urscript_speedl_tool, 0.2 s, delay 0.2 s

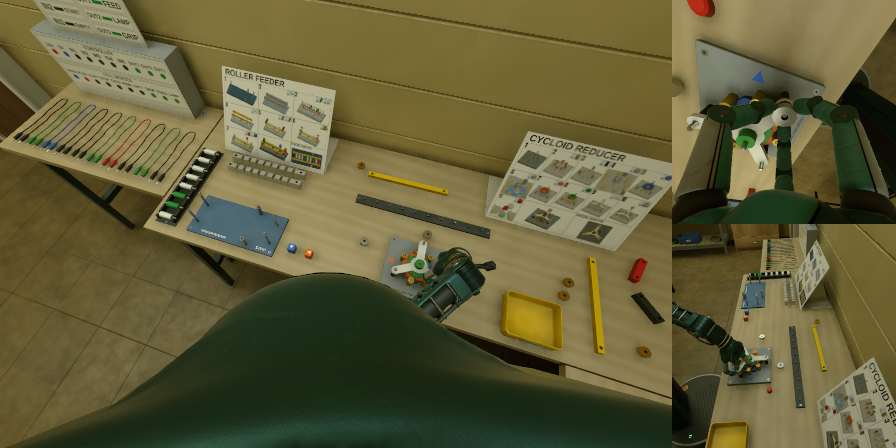R 304 829 262, 0 100 0, -48 0 -88, 26, tips 0 -21 152, 19 11 152, -19 11 152. Base. Camera 902, 0 88 48, 100 0 0

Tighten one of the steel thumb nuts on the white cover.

speedl(in_tool([-0.001, 0.002, 0.001, 0.00, -0.03, -2.06]), a=5)
rq_move(181)
set_thumb([0.000, -0.041, 0.001])
set_index([0.022, 0.011, 0.005])
set_middle([-0.036, 0.024, 0.001])
set_base([0.000, 0.000, 0.00])
